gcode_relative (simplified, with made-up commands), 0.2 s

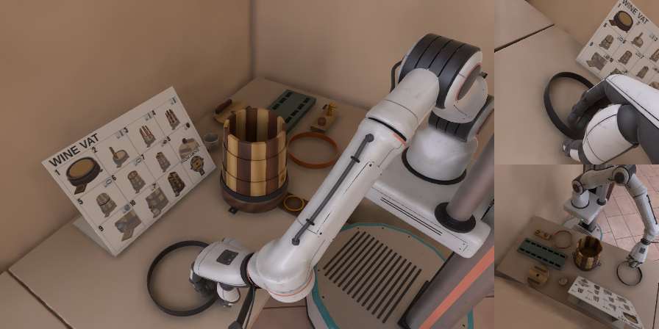R 240 670 786, 9 2 -100, 98 17 9, 28, tips 22 42 177, 33 91 178, 9 91 178, -14 57 94, -30 55 84. Camera -69 865 1533, 53 -51 -68, -69 -72 0

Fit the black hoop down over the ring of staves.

G91 G1 X0.1 Y-0.1 Z-2.8 A0.0 B0.0 C0.0 S27.3
